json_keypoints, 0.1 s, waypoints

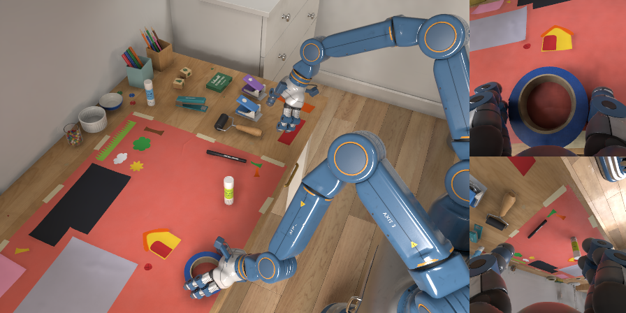R 557 -273 947, 31 27 -91, -69 73 -2, 90, tips 0 -57 116, 15 55 118, -15 56 118. L 552 184 786, 79 4 -61, -4 -99 -10, 115, tips 0 72 116, 15 -71 117, -15 -71 117. Camera 251 677 1821, 29 -62 -73, -90 -43 1
{"right": {"points": [519.8, -306.0, 1056.0, 594.9, -313.1, 947.9, 519.7, -233.5, 945.8], "thumb": [0.0, -56.8, 116.2], "index": [14.8, 55.1, 117.7], "middle": [-15.0, 55.6, 117.7]}, "left": {"points": [457.1, 179.5, 860.2, 549.2, 116.9, 779.4, 554.1, 250.7, 793.4], "thumb": [0.0, 72.0, 115.6], "index": [15.2, -70.7, 117.3], "middle": [-15.2, -70.7, 117.3]}}

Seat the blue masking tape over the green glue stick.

{"right": {"points": [521.3, -305.6, 1056.0, 595.0, -313.2, 946.8, 519.3, -233.5, 945.5], "thumb": [0.0, -57.0, 116.2], "index": [14.8, 55.5, 117.6], "middle": [-15.0, 55.9, 117.7]}, "left": {"points": [458.6, 180.0, 853.7, 549.9, 117.2, 772.2, 554.9, 251.0, 785.8]}}
